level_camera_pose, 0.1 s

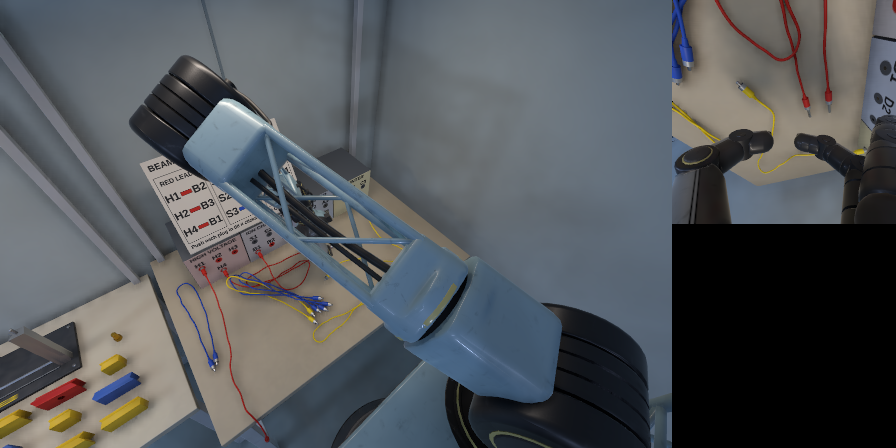R -36 840 655, 31 94 16, -23 -9 97, 24, tips 0 -25 158, 30 120 161, 0 23 160, -30 122 159. Camera 952, 0 75 67, 100 0 0
R491710414531594516477491597024t500500500i500500500m500500500r500500500

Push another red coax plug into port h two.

Ri500504496m500500499r500503498
